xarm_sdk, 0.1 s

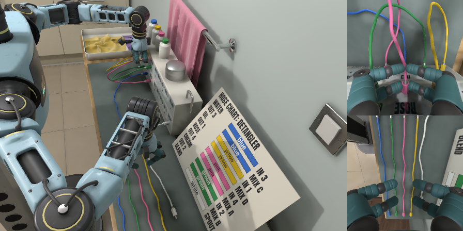R 361 -261 908, 0 0 -100, 100 0 0, 24, tips 19 -20 109, 19 20 109, -19 20 109, -19 -20 109. L 498 286 900, 0 0 -100, 5 100 0, 0, tips 19 8 109, 19 -8 109, -19 -11 108, -19 12 108. Base. Camera 224 -723 1590, 31 65 -69, 93 -34 10
right.set_servo_cartesian([361.5, -261.1, 907.6, 179.9, 0.1, 89.9])
right.set_gripper_position(183)
right.move_thumb(18.6, -20.0, 109.0)
right.move_index(18.6, 20.3, 109.3)
right.move_middle(-18.6, 20.3, 108.9)
right.move_ring(-18.6, -20.3, 109.3)
left.set_servo_cartesian([498.2, 285.7, 900.0, -179.8, 0.2, 177.1])
left.set_gripper_position(1)
left.move_thumb(18.6, 7.8, 108.9)
left.move_index(18.6, -8.5, 108.7)
left.move_middle(-18.6, -11.3, 107.9)
left.move_ring(-18.6, 12.3, 108.4)
base.move(0.0, 0.0, 0.0)

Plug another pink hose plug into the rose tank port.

right.set_servo_cartesian([362.4, -261.2, 907.1, 179.9, 0.1, 89.9])
right.move_thumb(18.6, -20.4, 109.0)
right.move_index(18.6, 20.8, 108.8)
right.move_middle(-18.6, 20.6, 108.8)
right.move_ring(-18.6, -20.9, 108.6)
left.set_servo_cartesian([503.6, 285.1, 899.4, -179.8, 0.0, 177.0])
left.set_gripper_position(0)
left.move_thumb(18.6, 1.0, 103.5)
left.move_index(18.6, 2.4, 100.3)
left.move_middle(-18.6, -1.9, 101.2)
left.move_ring(-18.6, 2.4, 101.5)
